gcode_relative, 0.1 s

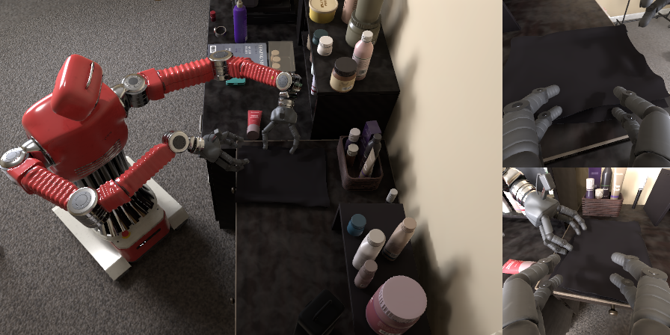R 606 314 89, 50 71 -50, 82 -57 1, 76, tips 18 -46 147, 18 46 147, -18 46 147, -18 -46 147. L 660 460 30, 41 -62 -67, -86 -51 -5, 80, tips 19 48 147, 18 -48 146, -18 -47 147, -18 50 147. Camera 1248 -284 1300, -39 40 -83, 72 70 0

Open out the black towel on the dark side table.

T1 G91 G1 X0.0 Y0.0 Z0.0 A0.0 B0.0 C0.0 S76.4
T2 G91 G1 X0.5 Y0.1 Z1.0 A-0.3 B0.2 C0.3 S84.0
T2 M100 (index) 0.0 -1.5 0.0
T2 M100 (middle) 0.0 -1.5 0.0
